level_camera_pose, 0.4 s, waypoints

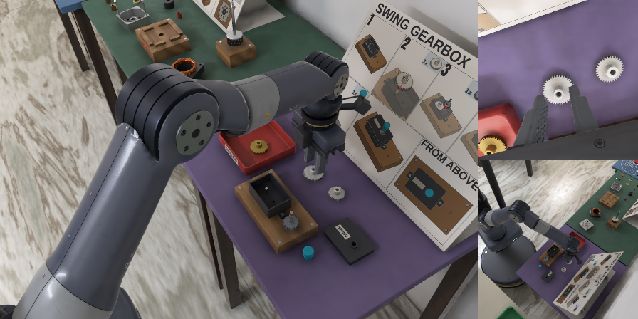R 110 706 608, 0 100 0, 48 0 -88, 28. Camera 1564, -5 75 66, 100 7 0
R527676402500600500548500412028

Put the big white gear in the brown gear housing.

R527681402500600500545500411023
